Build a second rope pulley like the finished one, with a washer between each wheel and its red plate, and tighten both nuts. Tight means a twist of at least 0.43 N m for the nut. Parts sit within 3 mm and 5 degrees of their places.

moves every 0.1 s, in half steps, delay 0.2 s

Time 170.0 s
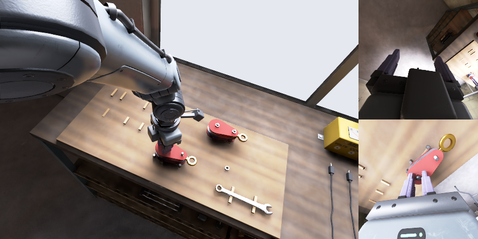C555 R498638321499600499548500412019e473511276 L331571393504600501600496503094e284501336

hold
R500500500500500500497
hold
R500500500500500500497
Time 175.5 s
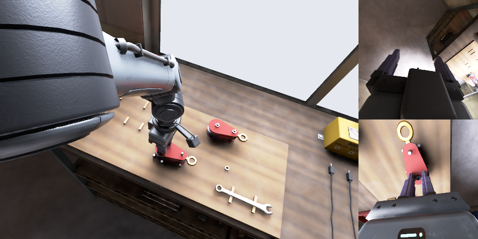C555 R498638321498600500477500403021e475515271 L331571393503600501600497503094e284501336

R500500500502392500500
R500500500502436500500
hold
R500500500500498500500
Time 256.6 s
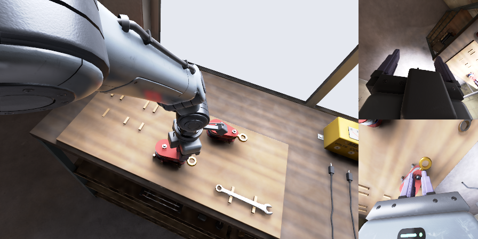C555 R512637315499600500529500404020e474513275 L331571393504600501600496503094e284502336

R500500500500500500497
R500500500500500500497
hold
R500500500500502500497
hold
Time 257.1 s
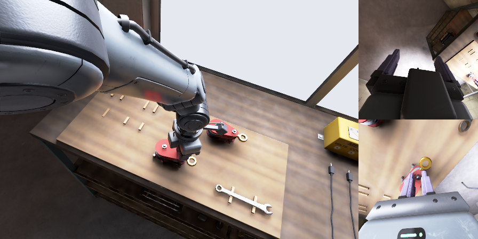C555 R512637315499600500530500405017e474513275 L331571393504600501600496503094e284502336

R500500500500500500497
hold
R500500500500500500497
hold
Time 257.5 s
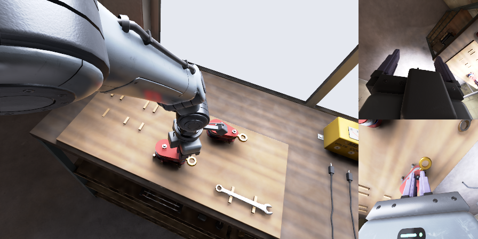C555 R512637315499600500529500404012e474513275 L331571393504600501600496503094e284502336

hold
hold
R500500500500500500497
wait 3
R500500500500510500500
R500500500500538500500
R500500500500566500500
R500500500500578500500
R500500500500578500500
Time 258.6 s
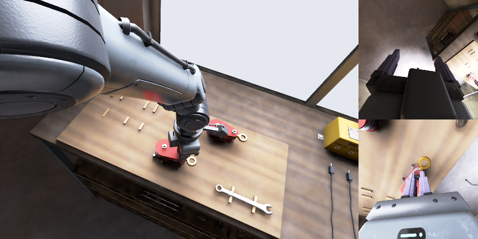C555 R512637315499600500510500400012e474514273 L331571393504600501600496503094e284502336

R500500500500578500500
R500500500500578500500
R500500500502578500500
R500500500502578500500
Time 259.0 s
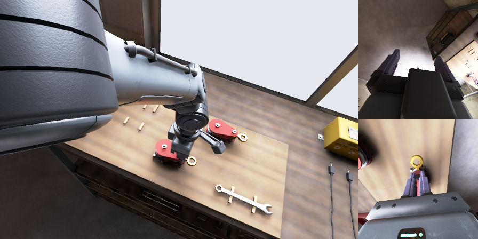C555 R512638314500600500452500412012e476517269 L331571393504600501600496503094e284502336

R500500500500578500500
R500500500500578500500
R500500500500580500500
R500500500500578500500
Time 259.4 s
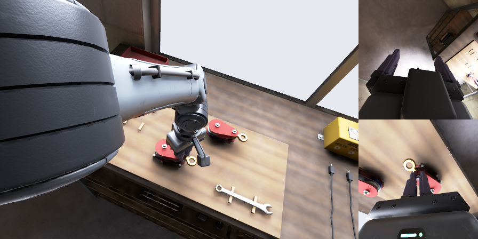C555 R511638314500600501411501454012e477521266 L331571393504600501600496503094e284502336

R500500500500578500500
R500500500500578500500
R500500500500578500500
R500500500502578500500
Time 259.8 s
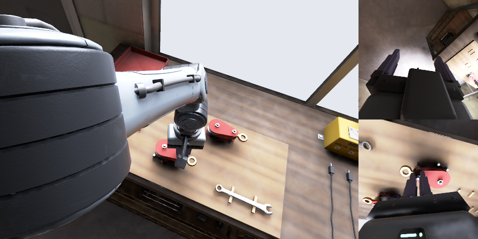C555 R510638314501600501401501513012e478524263 L331571393504600501600496503094e284502336

R500500502502578500500
R500500502500578500500
R500500500500578500500
R500500500500580500500
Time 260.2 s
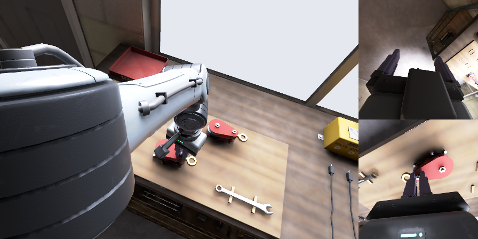C555 R510638314501600501425500566012e478527261 L331571393504600501600496503094e284502336

R500500500500570500500
R500500500500538500500
hold
hold
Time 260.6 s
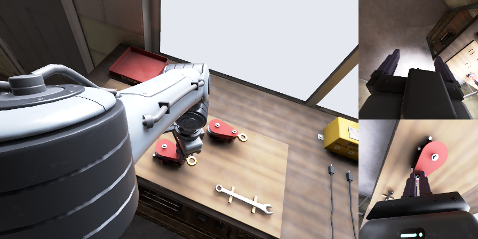C555 R509638315501600500469500595012e479529260 L331571393504600501600496503094e284502336

R500500500500500500508
hold
hold
hold
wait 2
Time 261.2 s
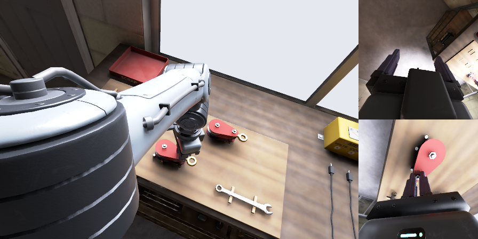C555 R509638315501600500471500596020e479529260 L331571393504600501600496503094e284502336

hold
R500500500500486500500
R500500500500440500500
R500500500500400500500
R502500500500384500500
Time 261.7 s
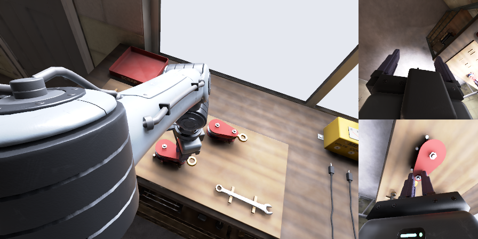C555 R509638315501600500461500592020e479528261 L331571393504600501600496503094e284502336

R502500500500382500500
R500500500500382500500
R498500500500382500500
R500500500500382500500
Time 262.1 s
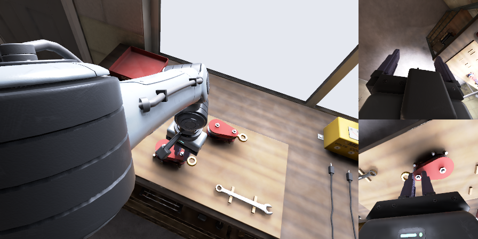C555 R510638314501600501404501529020e478524264 L331571393503600501600496503094e284502336

R500498500500382500500
R500498500500382500500
R500500500500382500500
R500500502500382500500
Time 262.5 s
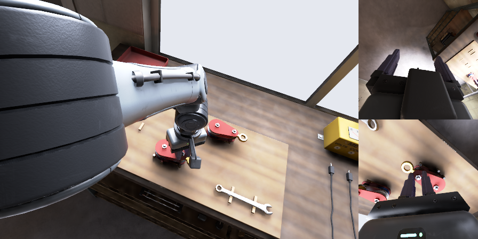C555 R511638314500600501417500444020e476519268 L331571393503600501600496503094e284502336

R500500500500382498500
R500500500500382500500
R500500500500396500500
R502500500500442500500
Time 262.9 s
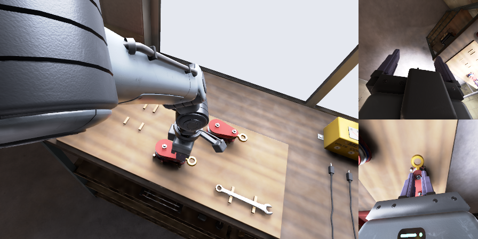C555 R512638315499600500493500400020e474514273 L331571393503600501600497503094e284502336

R500500500500482500500
hold
hold
hold
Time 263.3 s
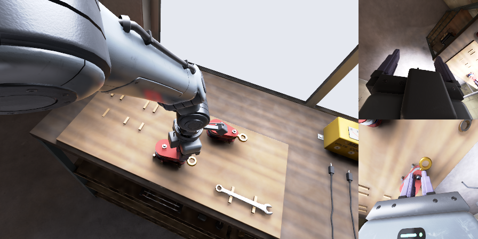C555 R512638316499600500530500405020e474513275 L331571393503600501600496503094e284502336

R500500500500502500497
R498500500500500500497
hold
hold
R502500500500500500497
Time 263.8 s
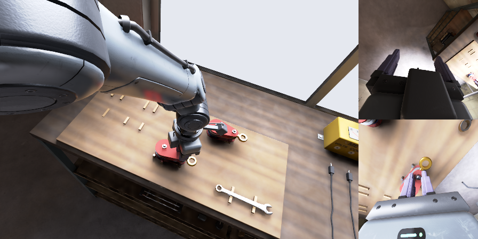C555 R512638315499600500530500405019e474513275 L331571393504600501600496503094e284502336

hold
R500500500500500500497
hold
R498500500500500500497
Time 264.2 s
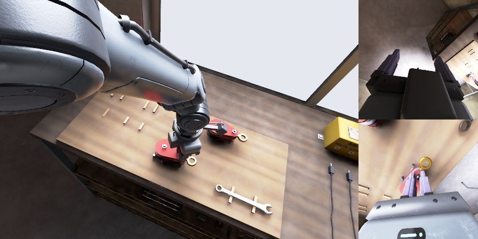C555 R512638315499600500530500405013e474513275 L331571393504600501600496503094e284502336

hold
hold
R500500500
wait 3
R500500500500510500500
R500500500500540500500
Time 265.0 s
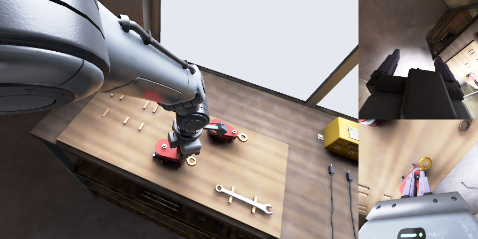C555 R512638315499600500530500405012e474513275 L331571393504600501600496503094e284502336

R500500500500568500500
R500500500500578500500
R500500500502578500500
R500500500502578500500
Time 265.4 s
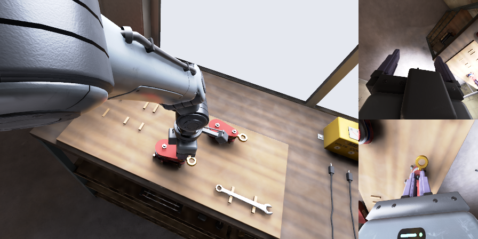C555 R512638315499600500487500401012e475515272 L331571393504600501600496503094e284502336

R500500500500578500500
R500500500500578500500
R500500500500578500500
R500500500500578500500
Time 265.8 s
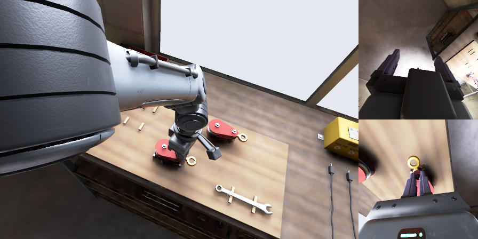C555 R511638314500600501434501425012e476518268 L331571393504600501600496503094e284502336

R500500500500578500500
R500500500500578500500
R500500500500580500500
R500500500500580500500
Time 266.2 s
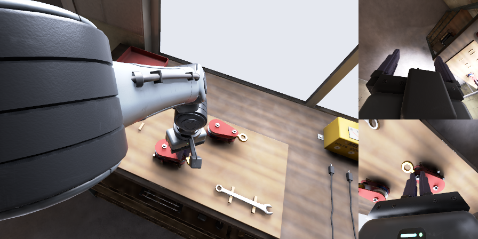C555 R511638314500600501403501475012e477521265 L331571393504600501600496503094e284502336

R500500500502578500500
R500500500502578500500
R500500500500578500500
R500500500500578500500
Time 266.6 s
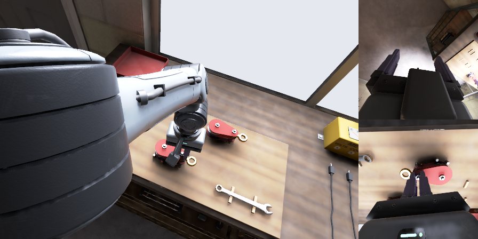C555 R510638314501600501406500534012e478525263 L331571393504600501600496503094e284502336

R500500500500578500500
R500500500500578500500
R500500500500578500500
R500500500500568500500
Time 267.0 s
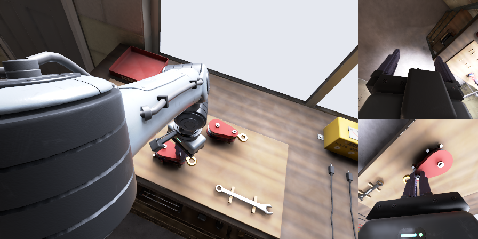C555 R509638314501600500442501581012e479528261 L331571393504600501600496503094e284502336

R500500500500540500500
hold
hold
R500500500500500500508
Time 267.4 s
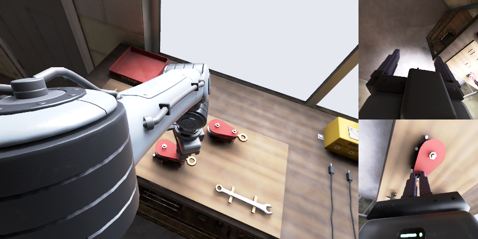C555 R509638315501600500471501596012e479529260 L331571393504600501600496503094e284502336

hold
hold
hold
hold
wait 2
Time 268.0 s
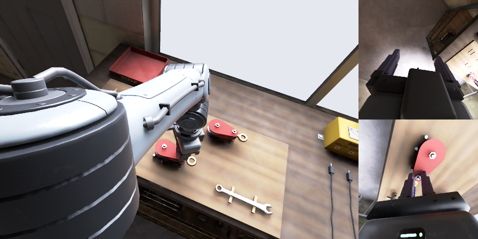C555 R509638315501600500471501596020e479529260 L331571393504600501600496503094e284502336

R500500500500486500500
R500500500500440500500
R500500500500400500500
R502500500500384500500
R502500500500382500500
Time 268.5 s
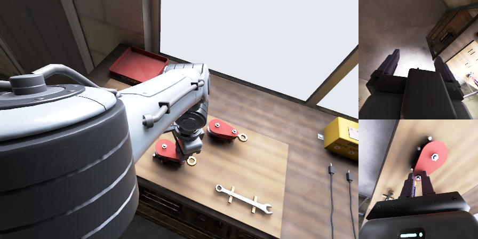C555 R509638315501600500453500588020e479528261 L331571393503600501600496503094e284502336

R500500500500382500500
R498500500500382500500
R500500500500382500500
R500498500500382500500
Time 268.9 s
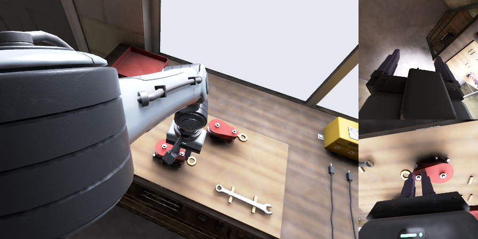C555 R510638314501600501402501519020e478524264 L331571393503600501600496503094e284502336

R500498500500382500500
R500500500500382500500
R500500502500382500500
R500500500500382498500
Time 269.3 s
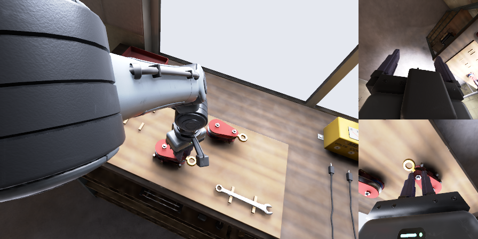C555 R511638314499600501432500427020e476518269 L331571393503600501600496503094e284502336

R500500500500382500500
R500500500500396500500
R502500500500440500500
R500500500
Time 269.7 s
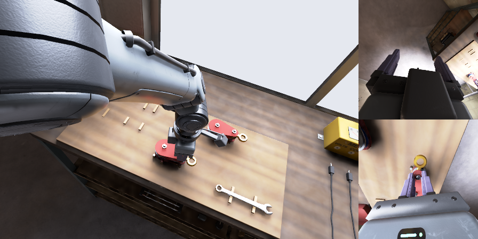C555 R512638315499600500513500401020e474513275 L331571393503600501600497503094e284502336

hold
hold
hold
R498500500500500500497
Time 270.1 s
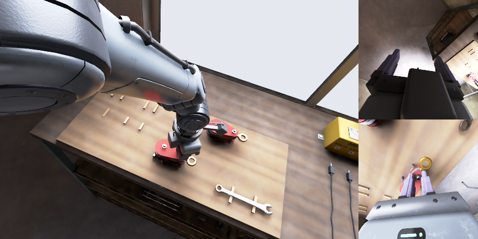C555 R512638316499600500529500404020e474513275 L331571393504600501600496503094e284502336

R498500500500500500497
hold
R502500500500500500497
hold
R500500500500500500497
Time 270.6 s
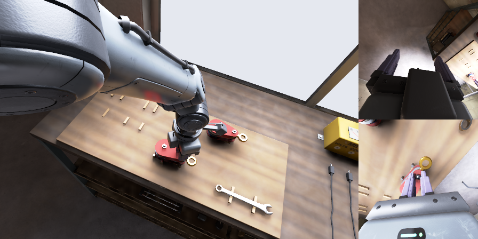C555 R512638316499600500529500404015e474513275 L331571393504600501600496503094e284502336

hold
R498500500500500500497
hold
hold
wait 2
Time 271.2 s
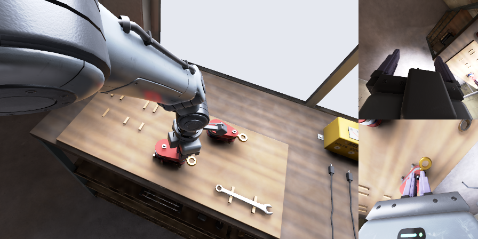C555 R512638315499600500529500404012e474513275 L331571393504600501600496503094e284502336

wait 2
R500500500500510500500
R500500500500540500500
R500500500500568500500
R500500500500578500500
R500500500502578500500
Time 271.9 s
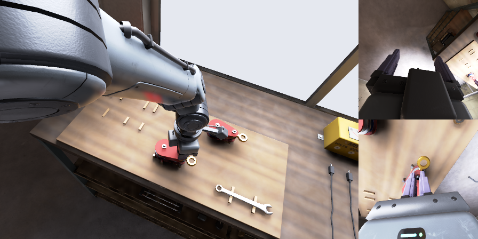C555 R512638315499600500502500400012e474514273 L331571393504600501600496503094e284502336

R500500500502578500500
R500500500500578500500
R500500500500578500500
R500500500500578500500
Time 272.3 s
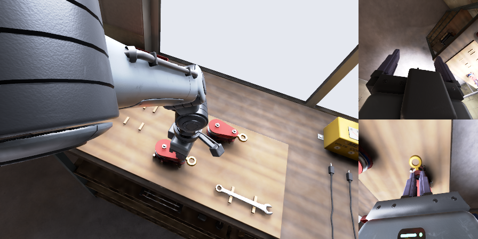C555 R511638314500600501445501416012e476517269 L331571393504600501600496503094e284502336

R500500500500578500500
R500500500500578500500
R500500500500578500500
R500500500500578500500
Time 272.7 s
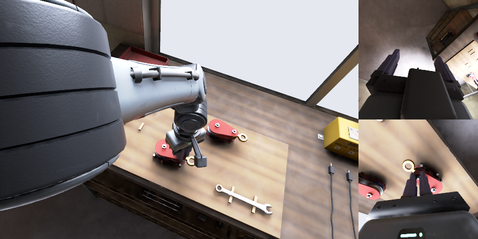C555 R511638314500600501408501462012e477521266 L331571393504600501600496503094e284502336

R500500500500580500500
R500500500500580500500
R500500500500578500500
R500500500500578500500
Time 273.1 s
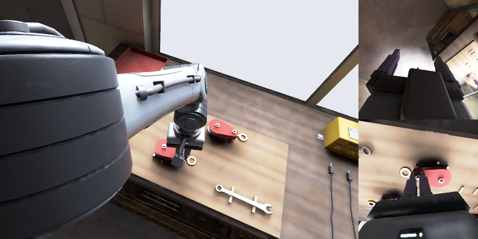C555 R510638314501600500402501521012e478524264 L331571393504600501600496503094e284502336

R500500500500578500500
R500500500500578500500
R500500500500578498500
R500500500500578498500
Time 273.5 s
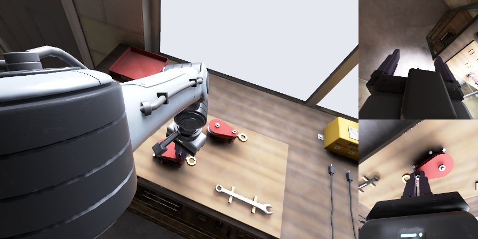C555 R509638314501600500431501572012e479527262 L331571393504600501600496503094e284502336

R500500500502568500500
R500500500502538500500
R500500500500512500500
hold
